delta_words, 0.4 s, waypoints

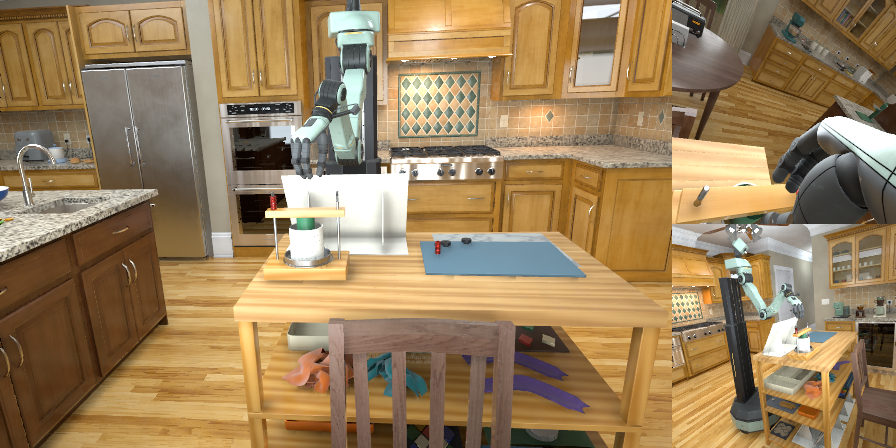R -74 196 1280, 0 100 -5, -65 -3 -76, 33, tips 19 30 148, 31 82 150, 8 83 150, -14 48 80. Base. Camera 496, -1 27 96, 100 3 0

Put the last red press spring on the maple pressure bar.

R right 142 down 48 away 10 tipaway 2 close 1t500500500i500500500m500500500r500500499 B500500500
